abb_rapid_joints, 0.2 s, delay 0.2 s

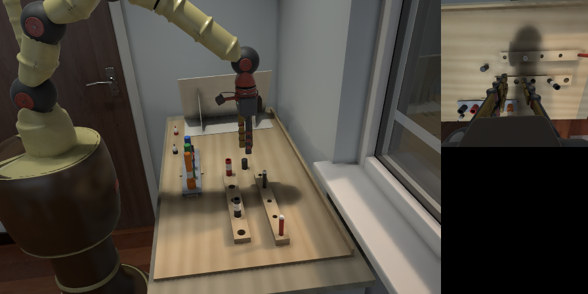R joints 7 26 28 76 1 50 -8, 676 -80 189, -1 1 -100, 0 -100 -1, 34. Torso joints 274. Base. Camera 526 -1025 732, 6 87 -49, 99 -10 -7
MoveAbsJ [7.3,25.9,28.0,76.0,0.5,50.2,-7.8], vmax, fine, tool0;
g_MoveTo 33.8;
Set_torso [273.9];
Set_base [0.0,0.0,0.0];

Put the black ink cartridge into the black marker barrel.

MoveAbsJ [9.6,35.6,25.9,67.1,0.3,51.0,-9.8], vmax, fine, tool0;
Set_base [0.2,-0.1,0.0];
